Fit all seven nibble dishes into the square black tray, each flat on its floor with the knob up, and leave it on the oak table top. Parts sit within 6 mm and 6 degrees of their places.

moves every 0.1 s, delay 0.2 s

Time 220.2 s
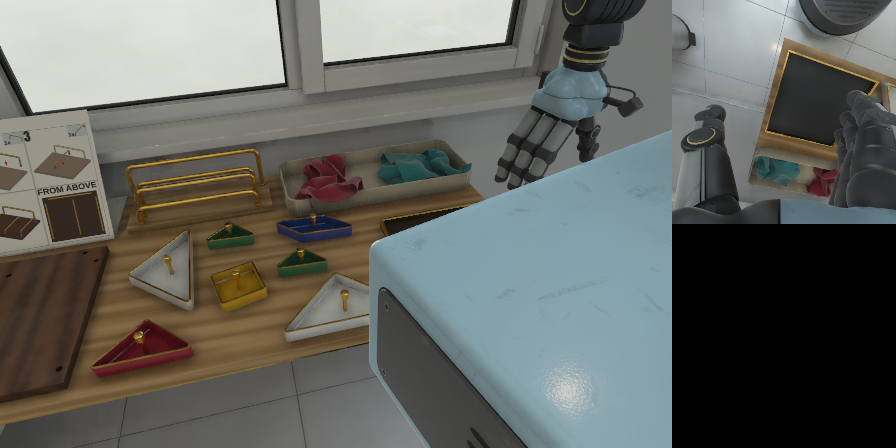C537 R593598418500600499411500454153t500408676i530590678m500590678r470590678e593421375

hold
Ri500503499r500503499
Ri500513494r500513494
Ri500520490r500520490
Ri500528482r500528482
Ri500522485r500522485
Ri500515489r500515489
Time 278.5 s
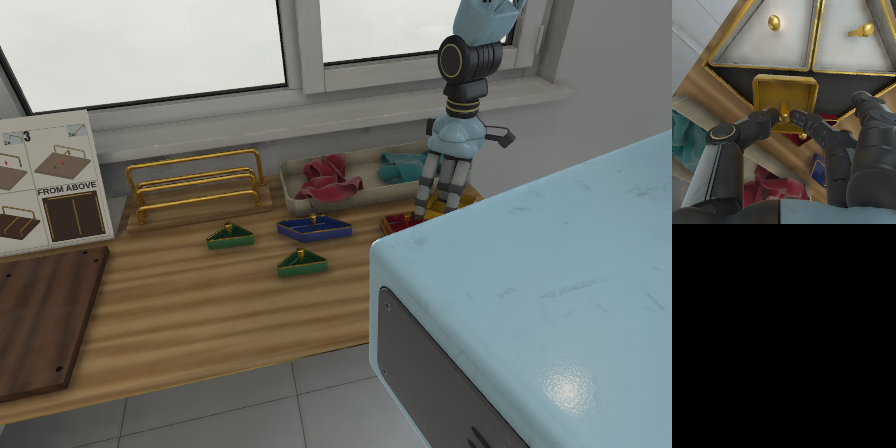C537 R555626441500600499448499415009t500483675i530595676m500516677r470594676e573451397

R500504500
hold
hold
hold
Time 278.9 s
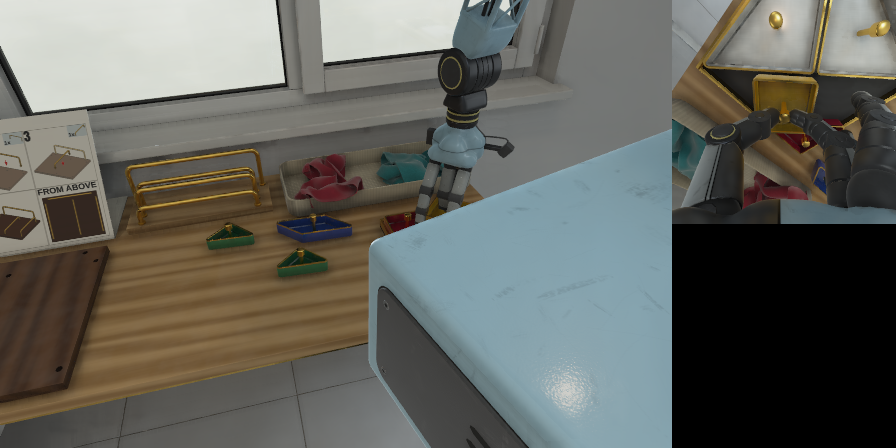C537 R555630441500600499448500415009t500483675i530595676m500516677r470594676e572454399

R500501500
R499503500
R499505500
R499507500
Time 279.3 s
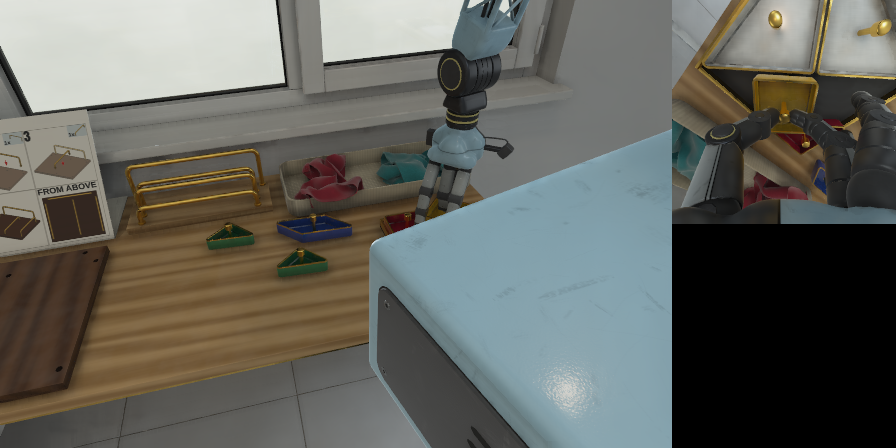C537 R555631441500600500448500415009t500483675i530595676m500516677r470594676e572455399

R500510500
R500511500
R500511500
R500511500
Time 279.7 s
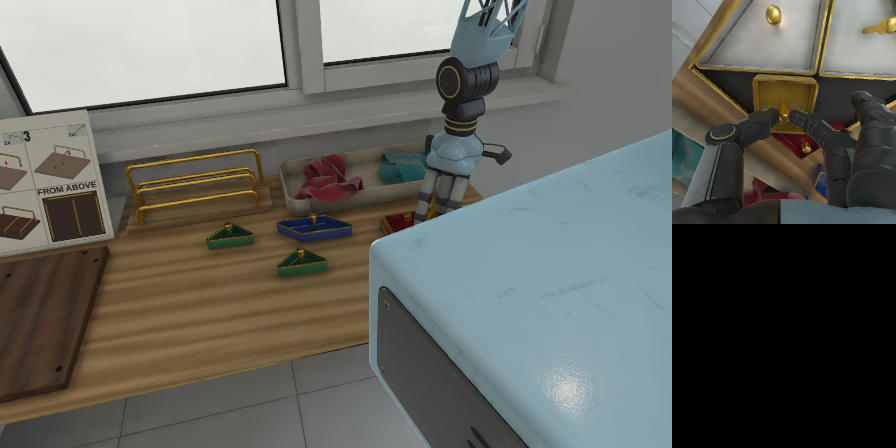C537 R555635441500600499448500415009t500483675i530595676m500516677r470594676e571457400

R500509500
R500505501
R500502500
hold
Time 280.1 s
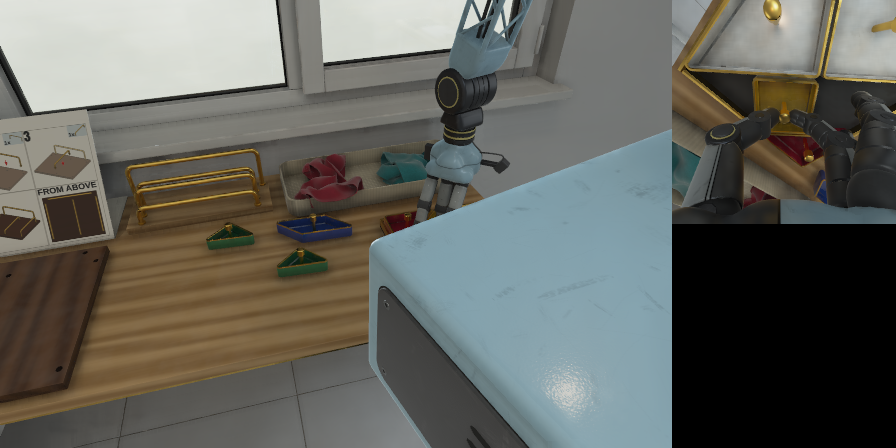C537 R555639441500600499448500415009t500483675i530595676m500516677r470594676e571462401

hold
Rt500509496m500486494
Rt500499500m500499500
Rm500501500
hold
Rt500499500m500501500
R500501500
Rt500495500i500502499m500504500r500502499
Rt500490500i500515492m500509500r500515492
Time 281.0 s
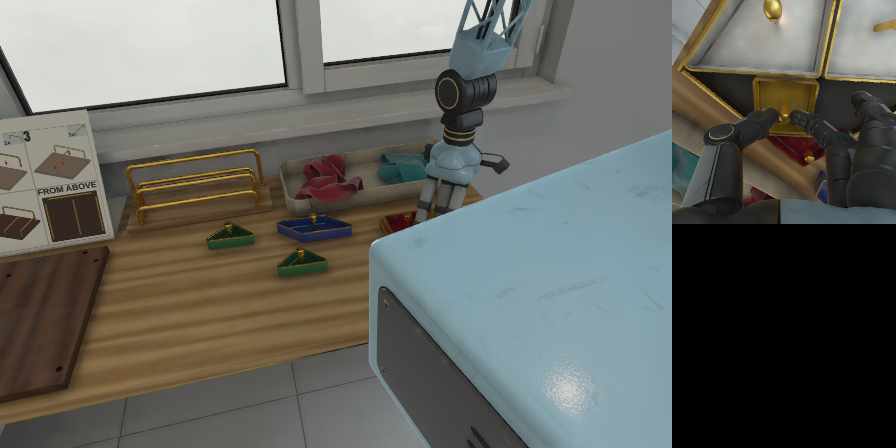C537 R555639441500600500448500415014t500481676i530595676m500518678r470594676e571462401

Ri500517491r500517491
Rt500494500i500517490m500505500r500517490
Rt500498500i500516489r500516489
Ri500513490r500514490
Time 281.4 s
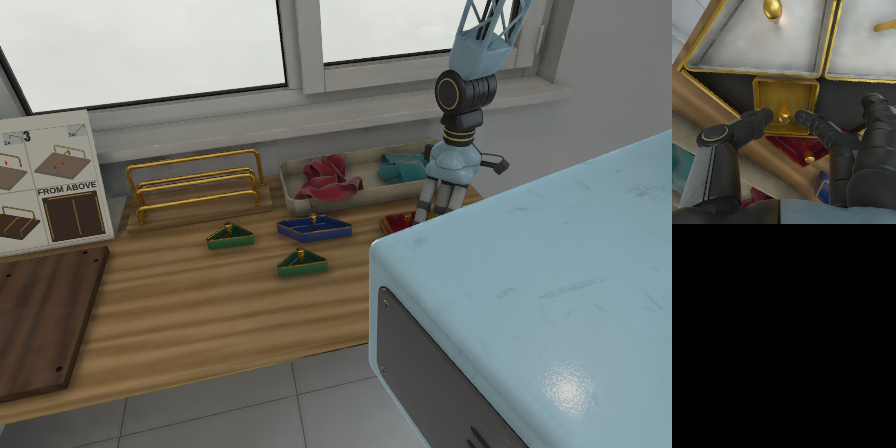C537 R555639441500600500448500415030t500473676i530608669m500526678r470608669e570462402

Ri500510492r500511492
hold
Rr500502498
hold
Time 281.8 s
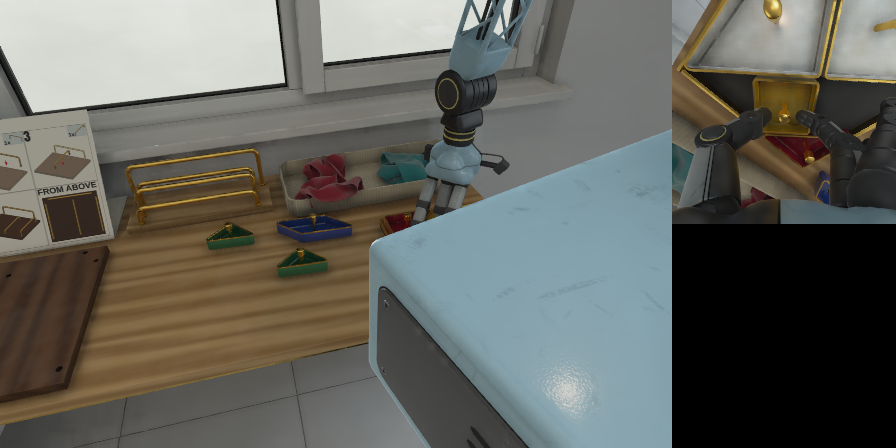C537 R555639441500600500448500415031t500472676i530623659m500526678r470624658e571462402

Ri500501499r500502498
R500498500t500498500m500502500r500503497
R500495500
R500489500
R500484500499500500500r500504496
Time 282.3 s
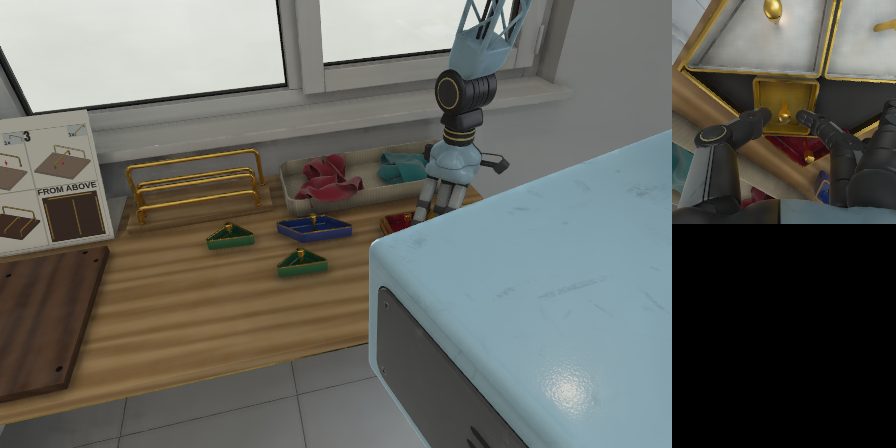C537 R555639441500600500448500415033t500471676i530625657m500527678r470622659e571462401

R499477500
R498472499
R490471497500497500500e493475490
R478476493500494500500
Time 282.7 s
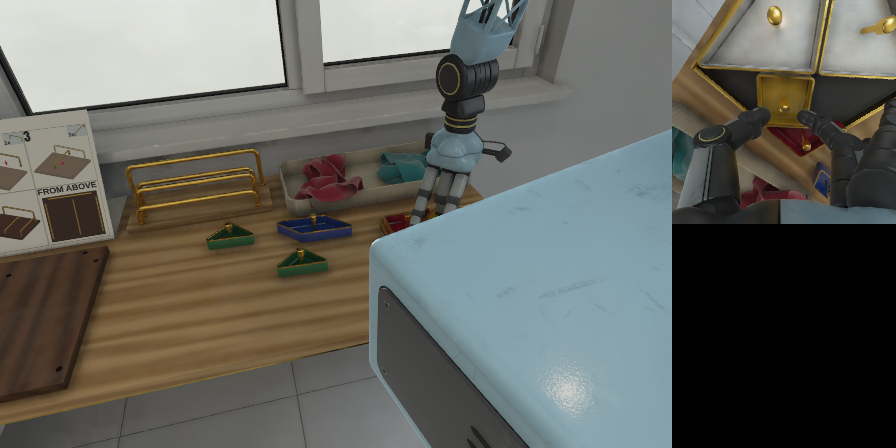C537 R555631441500600499448499415035t500470676i530625657m500528678r470622659e572457400

R465483489500491500500
R457491487500490500500
R453497484499489500500
R452499484499488500500
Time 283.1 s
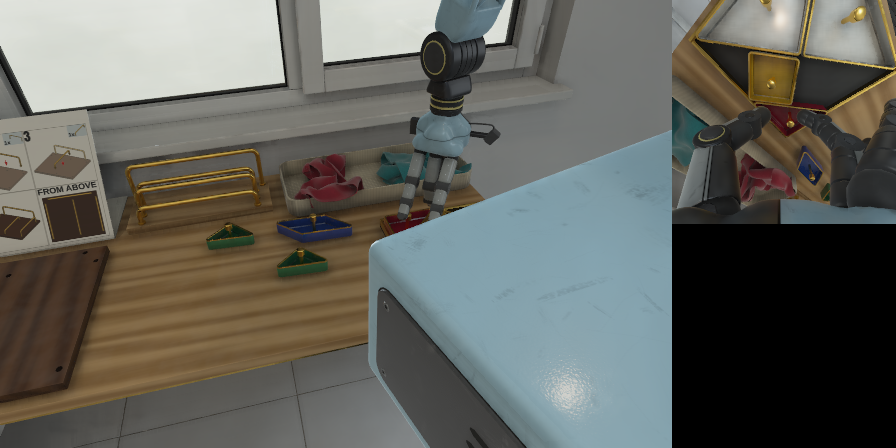C537 R544622438500600500456500410035t500470676i530625657m500528678r470622659e566447396

R453499485500488500500
R453500485500489500500
R452500485500489500500
R452500485500489500500
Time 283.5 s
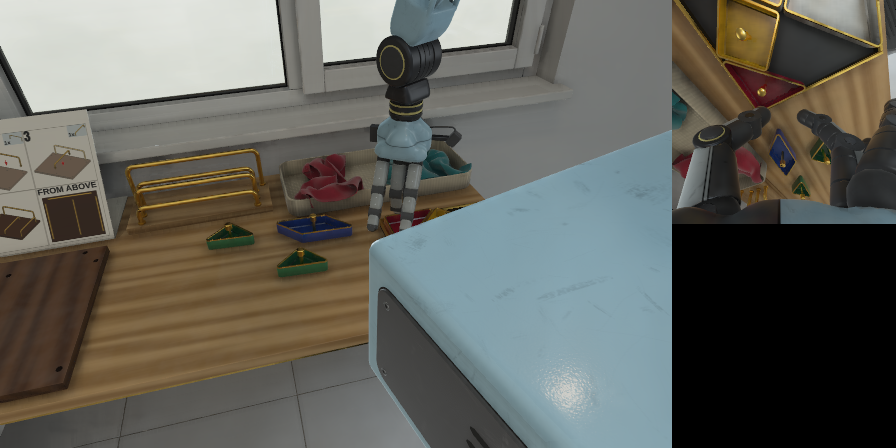C537 R525622432500600499472499404035t500470676i530625657m500528678r470622659e553446395

R453499485500488500500
R453499484500488500500
R453500484500489500500
R453501484500489500500e468503492
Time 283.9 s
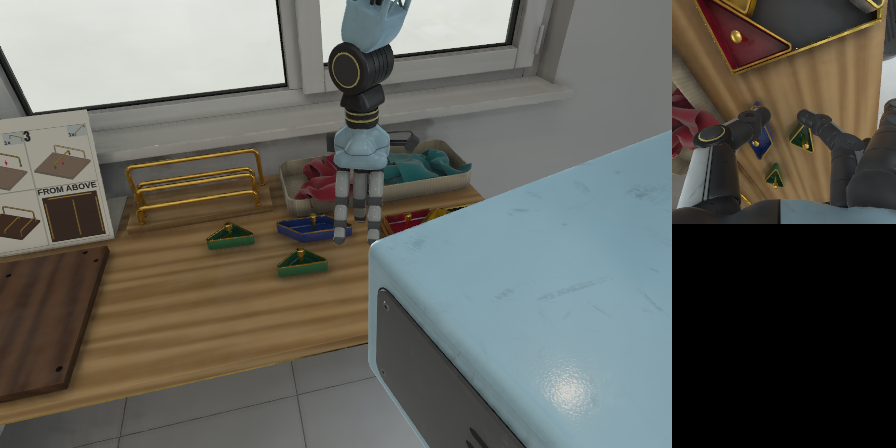C537 R505622425501600499488499401035t500470676i530625657m500528678r470622659e540447392

R454502484500489500500
R457503485500489500500
R463507487500491500500
R471511491500493501500
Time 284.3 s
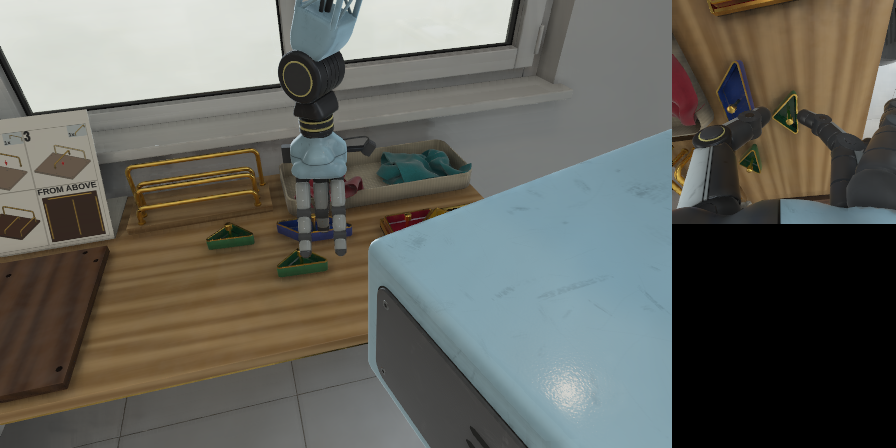C537 R485622419501600499504499400035t500470676i530625657m500528678r470622659e526448389

R481515494500495501500
R492518497
R498515499
R500511500
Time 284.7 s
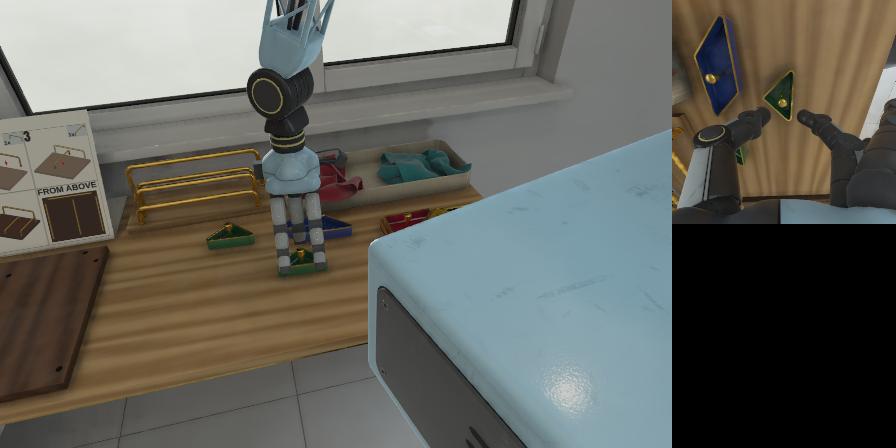C537 R474627415501600499514499401035t500470676i530625657m500528678r470622659e518453388

R500505500
hold
hold
R501502500
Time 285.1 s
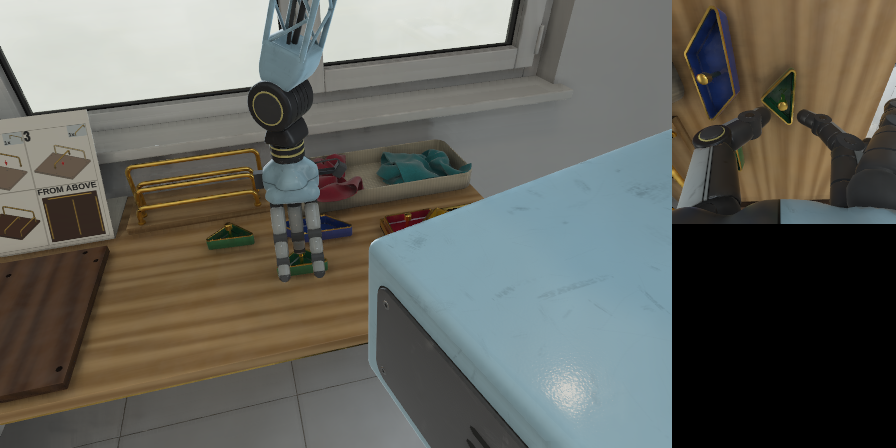C537 R474631415501600499514499401035t500470676i530625657m500528678r470622659e517457389

R502506500501501500500
R501510500
R500513499
R500514499
R501514500
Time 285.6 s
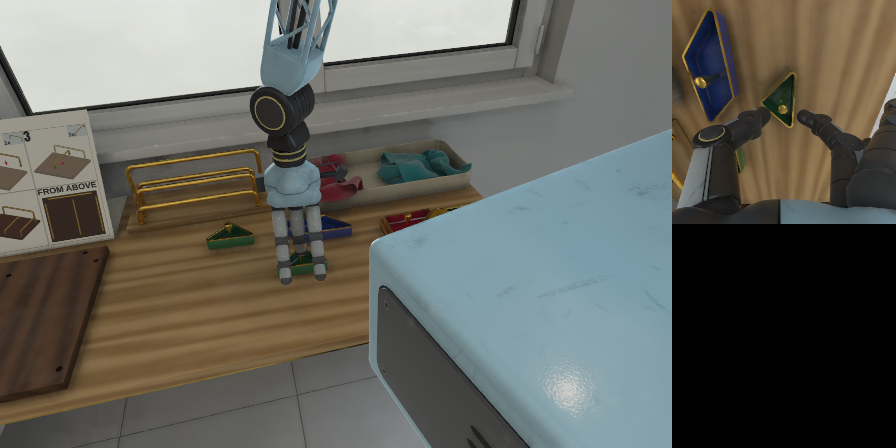C537 R475634415501600500513500401035t500470676i530625657m500528678r470622659e515459389

R500511500
R500508500
hold
hold
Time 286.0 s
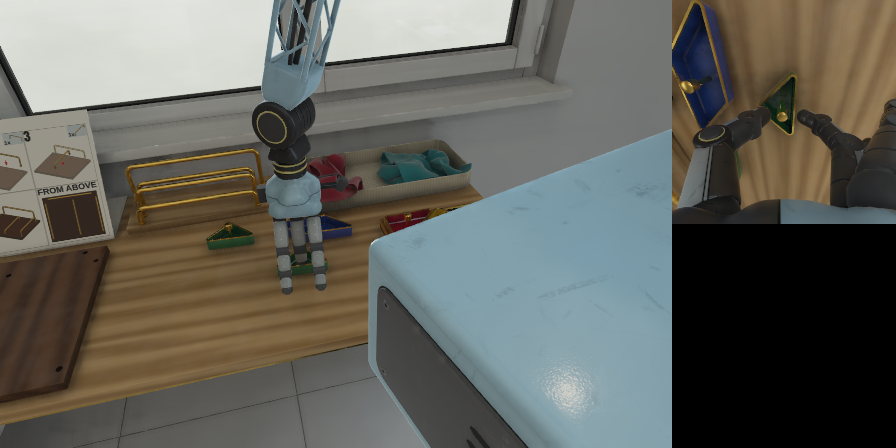C537 R475639415501600500513500401035t500470676i530625657m500528678r470622659e513464390

R500500500
hold
Rt500502500m500499500r500503497
Rt500505500m500495500
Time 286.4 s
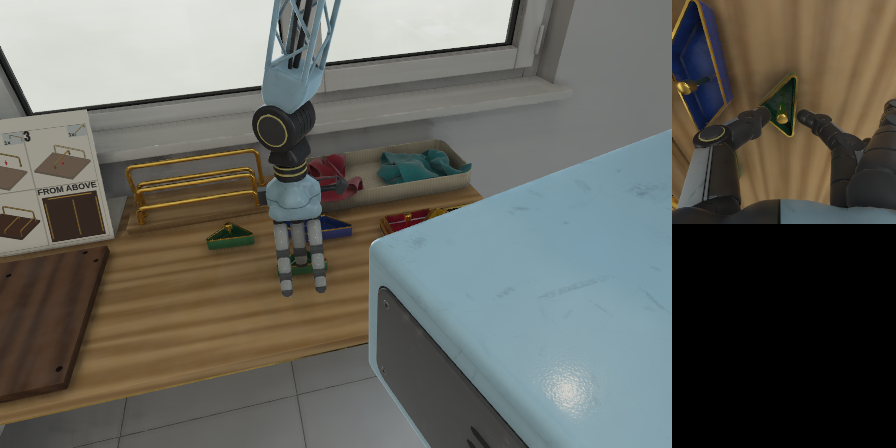C537 R474640415501600500513500401035t500470676i530625657m500528678r470622659e513464390

hold
Rt500505500r500503497
Rt500505500m500495500
Rt500505500
Rt500505500m500496500
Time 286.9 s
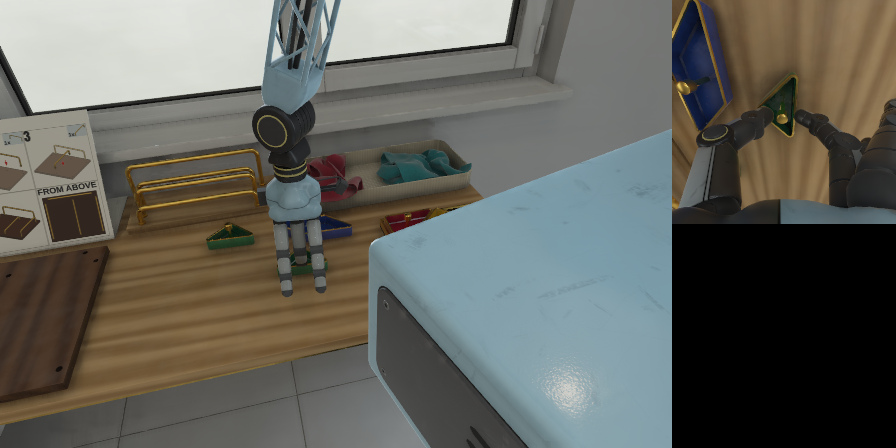C537 R474640415501600500513500401026t500474676i530625657m500524678r470621660e513464390

Rt500505500m500495500
Rt500499500
Rt500498500m500495500
Rm500495500
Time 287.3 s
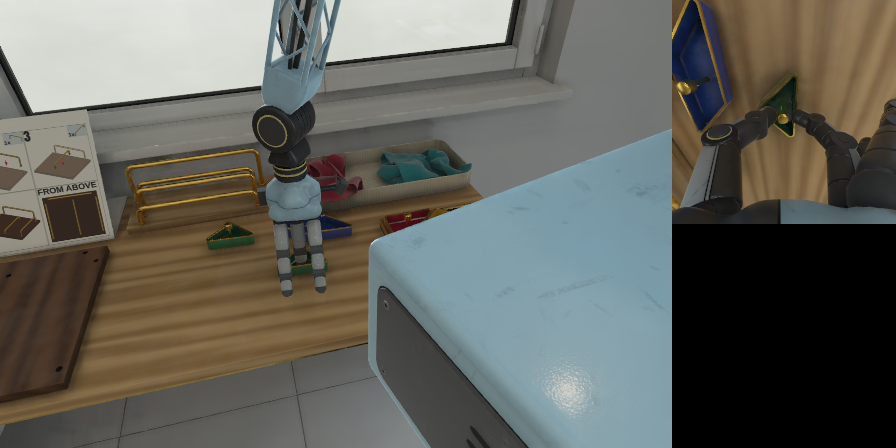C537 R474640415501600500513500401017t500479676i530625657m500519678r470621661e513464390

Rt500504499i500499501m500496498
Rt500512496i500494505m500486494r500501499
Rt500519493i500493506m500477488r500497502
Rt500519492i500493506m500474487r500494505
